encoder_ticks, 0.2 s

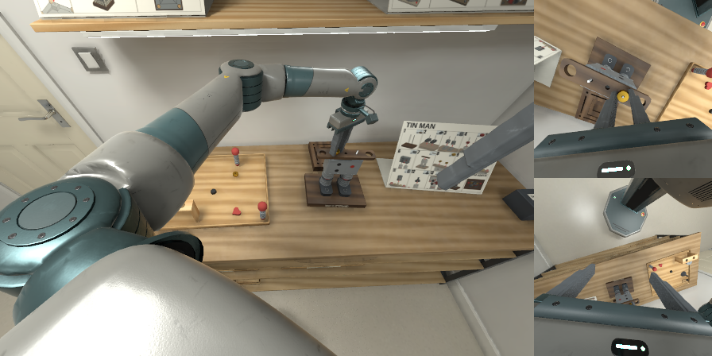R joints 104 36 -64 124 -59 99 -99, 410 -108 1360, -4 19 -98, -26 95 20, 128. L joints 83 24 -91 68 -95 84 -67, 739 177 1031, 0 0 -100, -93 36 0, 27. Torso joints 863. Base. Head 36 51. Camera 118 45 1582, 50 37 -78, 59 -81 0
3232,2457,1325,3460,1380,3180,927,128,2995,2325,1013,2825,973,3005,1285,27,863,0,0,2048,2461,2627

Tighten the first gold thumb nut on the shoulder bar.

3233,2457,1325,3460,1379,3180,927,128,2995,2325,1011,2823,974,3005,1213,15,863,0,0,2048,2461,2627
